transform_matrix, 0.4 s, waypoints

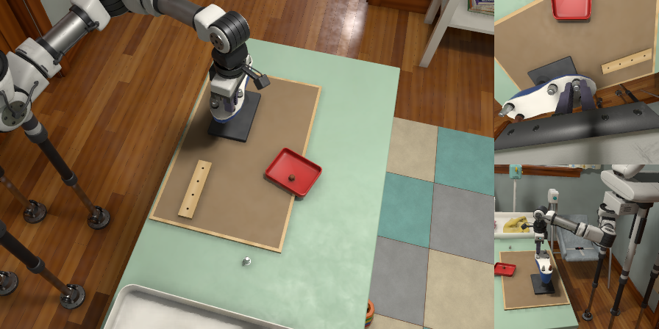R 733 128 181, -1 0 -100, -25 -97 1, 15. Camera 865 -550 1051, -7 51 -86, 99 14 0
matrix: 0.969 -0.245 -0.006 0.733 -0.245 -0.969 -0.004 0.128 -0.005 0.006 -1.000 0.181; gripper: 0.015

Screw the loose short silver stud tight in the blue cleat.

matrix: 0.934 0.357 -0.001 0.735 0.357 -0.934 -0.001 0.129 -0.002 0.000 -1.000 0.181; gripper: 0.030
